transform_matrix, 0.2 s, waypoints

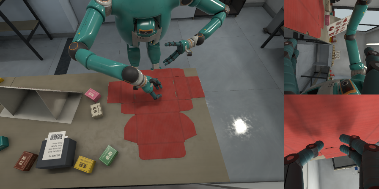R 545 -7 839, -4 60 -80, -99 11 13, 30, tips 0 -24 145, 12 23 147, -12 23 147. L 325 86 888, 30 -95 -6, 2 -6 100, 126, tips 0 75 146, 12 -74 147, -12 -74 147. Base. Camera 938 -141 1491, -51 5 -86, 16 99 -4
right matrix: -0.164 -0.985 -0.043 0.545 -0.795 0.107 0.597 -0.007 -0.584 0.132 -0.801 0.839; gripper: 0.030; thumb: 0.000 -0.024 0.145; index: 0.012 0.023 0.147; middle: -0.012 0.023 0.147
left matrix: 0.953 0.019 0.304 0.325 0.305 -0.062 -0.951 0.086 0.001 0.998 -0.064 0.888; gripper: 0.126; thumb: 0.000 0.075 0.146; index: 0.012 -0.074 0.147; middle: -0.012 -0.074 0.147
base: 0.000 0.000 0.000

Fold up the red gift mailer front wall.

right gripper: 0.031; thumb: 0.000 -0.025 0.146; index: 0.012 0.023 0.146
left matrix: 0.953 0.020 0.303 0.326 0.303 -0.065 -0.951 0.069 0.001 0.998 -0.068 0.878
